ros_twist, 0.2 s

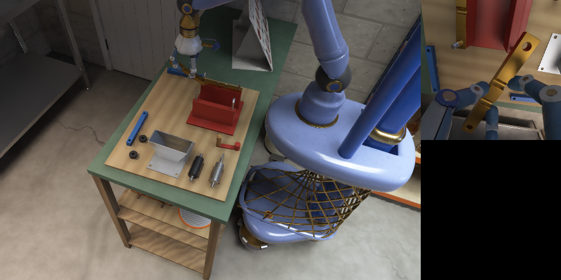R 537 83 219, 2 -3 -100, 33 94 -2, 33, tips 0 -11 148, 26 17 148, -26 17 147. Base. Camera 196 891 938, 17 -59 -79, -93 -35 6

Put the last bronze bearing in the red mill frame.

twist: {linear: {x: -0.255, y: 0.055, z: -0.008}, angular: {x: -0.02, y: 0.06, z: 1.01}}
gripper: {position: 0.018}
thumb: {thumb_x: 0.000, thumb_y: 0.000, thumb_z: 0.000}
index: {index_x: 0.000, index_y: 0.000, index_z: 0.000}
middle: {middle_x: 0.000, middle_y: 0.000, middle_z: 0.000}
cmd_vel: {linear: {x: 0.000, y: 0.000}, angular: {z: 0.00}}
